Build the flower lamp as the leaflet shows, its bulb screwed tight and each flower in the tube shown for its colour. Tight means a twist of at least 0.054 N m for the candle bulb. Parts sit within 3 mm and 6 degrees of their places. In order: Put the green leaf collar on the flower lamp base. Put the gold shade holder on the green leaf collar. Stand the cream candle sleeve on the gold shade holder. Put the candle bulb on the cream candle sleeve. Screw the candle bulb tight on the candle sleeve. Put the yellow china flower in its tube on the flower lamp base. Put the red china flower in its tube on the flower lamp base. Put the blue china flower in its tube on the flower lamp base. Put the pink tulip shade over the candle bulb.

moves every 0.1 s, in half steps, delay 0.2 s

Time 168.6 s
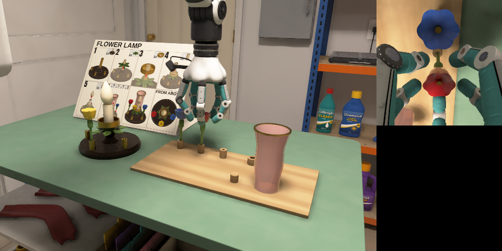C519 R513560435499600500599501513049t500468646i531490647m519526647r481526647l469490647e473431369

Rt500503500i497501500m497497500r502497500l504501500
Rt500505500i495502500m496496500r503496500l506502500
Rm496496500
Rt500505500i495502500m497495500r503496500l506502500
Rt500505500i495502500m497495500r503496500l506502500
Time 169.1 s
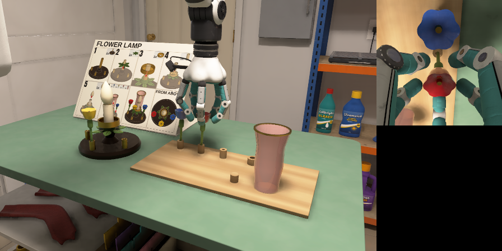C519 R513560435499600500599501513041t500472646i527491647m516523647r483523647l474492647e473431369

Ri495502500m497495500r503496500l506502500
Rt500505500i495502500m496495499r503496500l506502499
Rt500505500i495502500m496495499r503496500l506502499
Rt500502500i499500500m499499499r503496500l501500499
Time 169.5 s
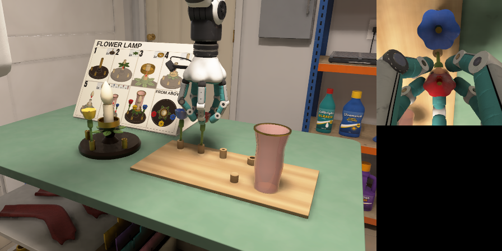C519 R513560435499600500599501513031t500477647i523493647m514518647r486519647l479493647e473431369

Rt500503498i493502496m495494496r504495497l508502496
Rt500508496i487504493m491488493r507490493l514504493
Rt500512494i482506490m488484490r510486490l519506490
Rt500511494i483505491m489485491l518507490
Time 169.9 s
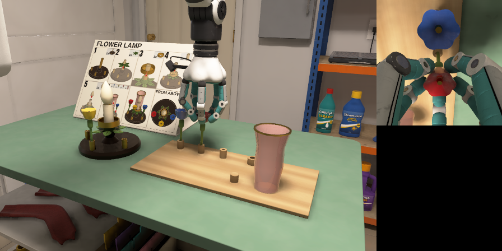C519 R513560435499600500599501513027t500478646i521493647m513517647r487517647l480493647e473431369

Rm490486491r509488492
hold
hold
R500484498
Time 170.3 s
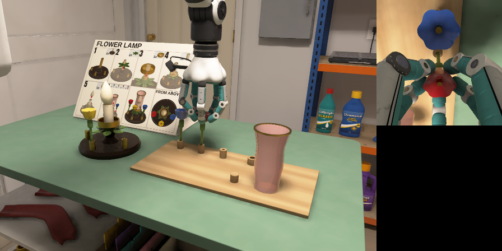C519 R513560435499600500599501513026t500479646i521494646m512517646r488517646l481494647e473431369

R500468498
R500448498
R498432498500502500500
R496414502500504498500
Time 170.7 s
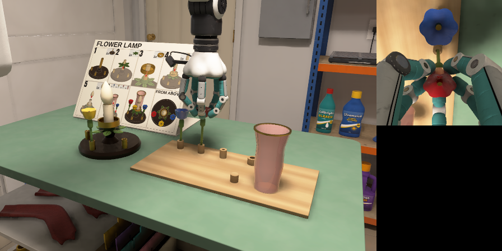C519 R513552435500600500599500513026t500479646i520494646m512517646r488517646l481494647e472427368

R492404508500506498500
R478404520500508500500
R461416533500508500500
R437444543500508500500
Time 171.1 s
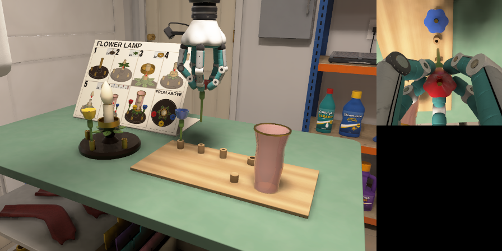C519 R511535438501600500600499509026t500479646i520494646m512517646r488517646l481494647e467417363

R421472547500508500500
R411494550500508500500
R409508552502508500500
R411512552502508500500
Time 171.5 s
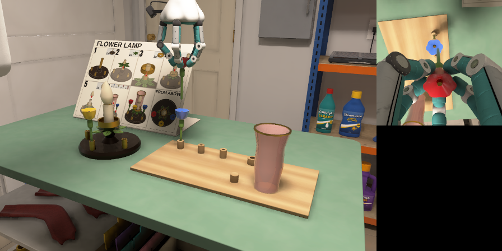C519 R494527448501600500600499503026t500479646i520494646m513517646r488517646l481494647e459415366

R415510549502508500500
R417510545502508500500
R415512539500508500500
R409514530500508500500
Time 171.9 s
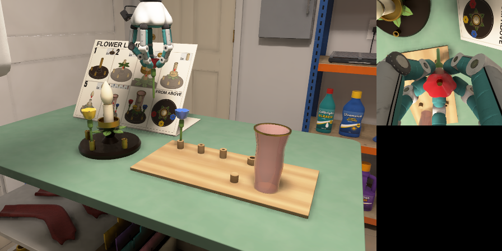C519 R473531461502600501600498495026t500479646i520494646m513517646r488517646l481494647e451419372

R402514516502506500500
R402514492502506500500
R405512468502508500500
R411516452502508500500
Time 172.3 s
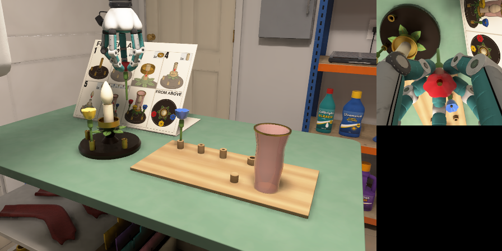C519 R451534463503600501599498490026t500479646i521494646m513517646r488517646l481494647e441420375

R419522445500508500500
R437540451500508500500
R455556465500506500500
R476556480500504500500
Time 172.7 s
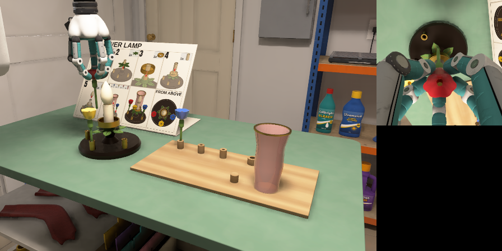C519 R435542453503600502599497484026t500479646i521494646m513517646r488517646l481494647e433415372

R490544490
R498522494
Ri483504491r510489492l516506491
hold
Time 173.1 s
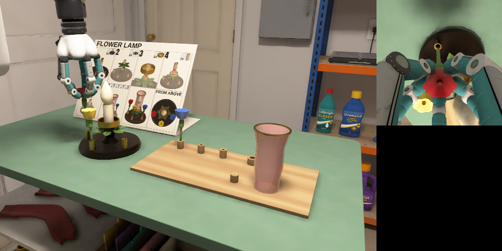C519 R433550451504600501598497483026t500479646i521494646m513517646r488517646l481494647e431418374

hold
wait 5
R502498498
R502500498
R502504498
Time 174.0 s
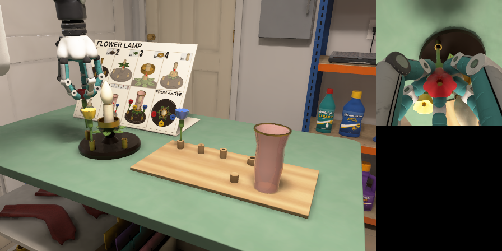C519 R433550451503600501598497483026t500479646i520493646m513516646r488517646l481494646e431418374

R502506498
R502508500
R502508500
R502506498
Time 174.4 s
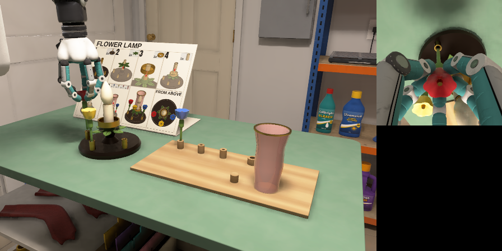C519 R433552451503600501598497483026t500479646i520493646m513516646r488517646l481494646e431420375

R500506496
R500508494
R500510496
R502508496m488487491r509488493
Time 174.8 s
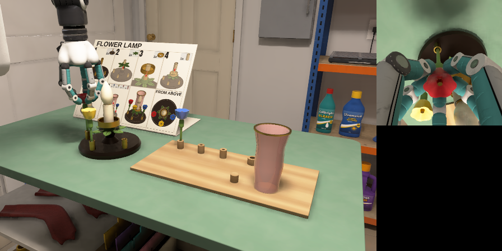C519 R433554451503600501598497483026t500479646i520493646m513516646r488517646l481494646e431421376

R502508498
R502508498
R500508496
R500508496
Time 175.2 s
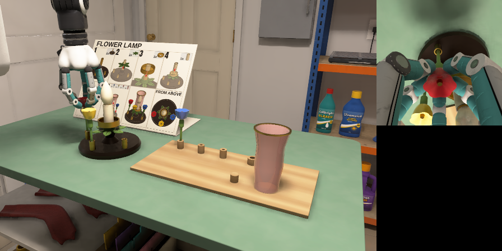C519 R433556451503600501598497483026t500479646i520493646m512517646r488517646l481494647e431422377

R500506496
R500506498
R500506496
R502504496
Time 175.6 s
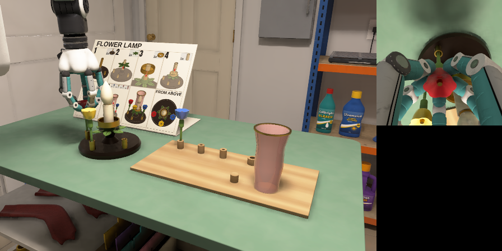C519 R433558451503600501598497483026t500479646i520494646m512517646r488517646l481494646e431424377

R502498498
hold
R500498498
hold
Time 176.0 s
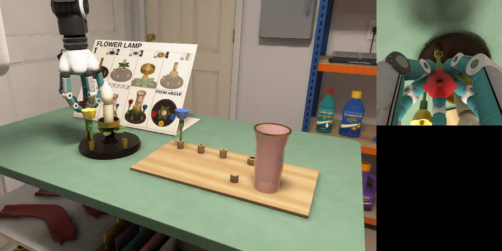C519 R433558451503600501598497483026t500479646i520494646m512517646r488517646l481494646e431424377

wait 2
Rt500506498i491502496m494492496r505493496l509503496
R502496496t500501500i499500500m499499500r501499500l501500500
Rt500499500i501500500m500501500r500501500l499500500
Rm500501500r500501500
Rt500499499i500500499r500501499l500500499
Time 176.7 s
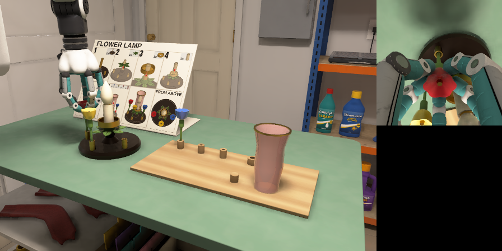C519 R433558451503600501598497483029t500477646i522493647m513518647r487518647l480493647e431423377

Ri500500499m500500499r500501499l499500499
Rt500496499i504498499m502503499r497503499l496499499
Rt500491500i509497500m506508499r495507500l489497499
Rt500491501m506509500r495507501l490497500
Rt500494501i506498501m504506500
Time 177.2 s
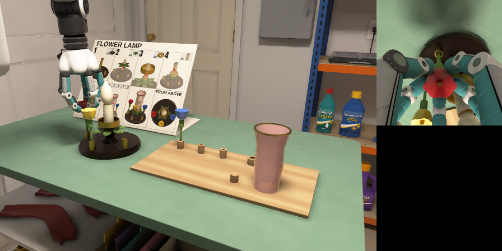C519 R433558451503600501598497483036t500473645i525492646m515521646r485521646l476492646e431423377

Rl497499501
hold
hold
hold
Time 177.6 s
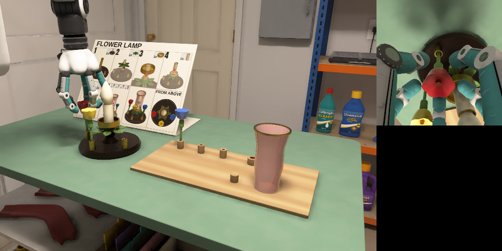C519 R433558451503600501598497483049t500468646i531490647m519527646r481526647l469490647e431423377

R502478498
R502456498500498500500
R506436496500488502500
R512422494500478502500
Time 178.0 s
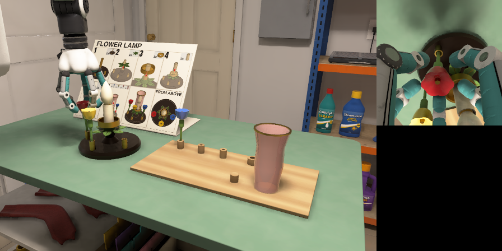C519 R433555451503600501599497483049t500467646i531490647m519527646r481526647l469490647e431421376

R530420493500470500500
R548428491500466500500
R566444489498464502500
R578460487498464502500
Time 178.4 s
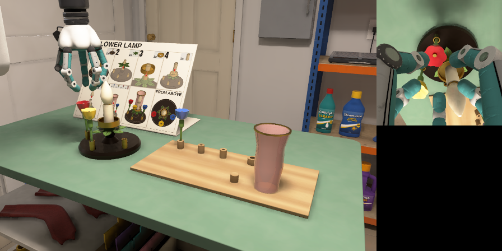C519 R439538450502600502600497505049t500467646i531490647m519527646r481526647l469490647e434411369

R586476486500464500500
R588488484500464500500
R588494482498464500500
R588496482498464500500
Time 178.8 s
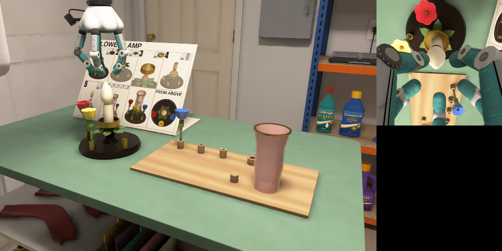C519 R455532448501600502596498528049t500467646i531490647m519527646r481526647l469490647e443408365

R588494484500464500500
R588494486500464500500
R590498488500464498500
R588508488498464498500
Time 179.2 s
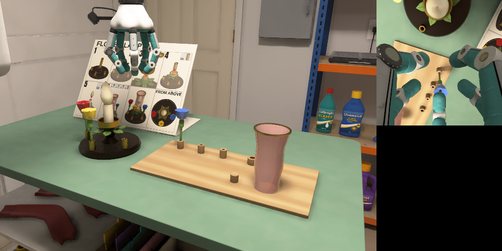C519 R474531445500600502585499553049t500467646i531490647m519527646r481526647l469490647e451409364

R580524487498464500500
R570540487500464500500
R554558489500464500500
R538568493500466498500
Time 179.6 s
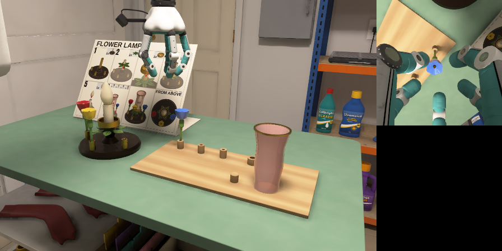C519 R492535443499600501567500574049t500467646i531490647m519527646r481526647l469490647e460415366

R520564494500476498500
R510548496500488500500
R504524496500496500500
hold
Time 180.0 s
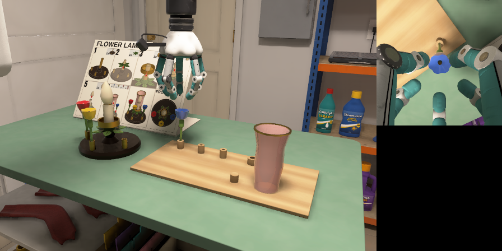C519 R499550442499600500549501587049t500467646i531490647m519527646r481526647l469490647e465424370

hold
R500498498
hold
hold
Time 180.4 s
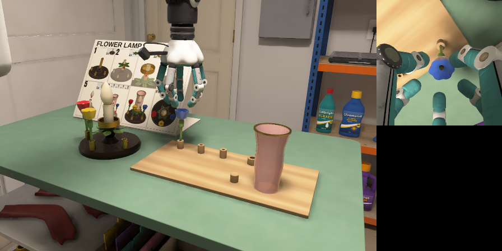C519 R499551442500600500549500587049t500467646i531490647m519527646r481526647l469490647e465424370

R500498498
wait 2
R500518502
R502538506
R502544504
R502534500
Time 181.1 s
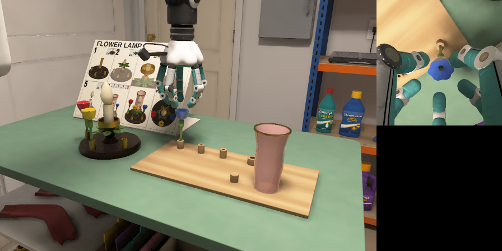C519 R499555443500600500549500587049t500467646i531490647m519527646r481526647l469490647e465428372

R500518496
hold
hold
R500498498
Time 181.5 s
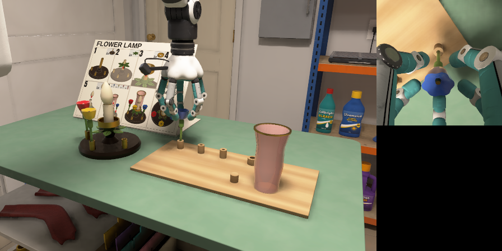C519 R499560443500600500549500587049t500467646i531490647m519527646r481526647l469490647e466431373

Rt500501500i498500500m500499500r501498500l502500500
Rt500504500i495501500m498497500r503496500l505501500
Rr503495500
Rt500504500i495502500m497497500r503495500l505502500
Rt500504500i495502500m497497500r503495500l505502500
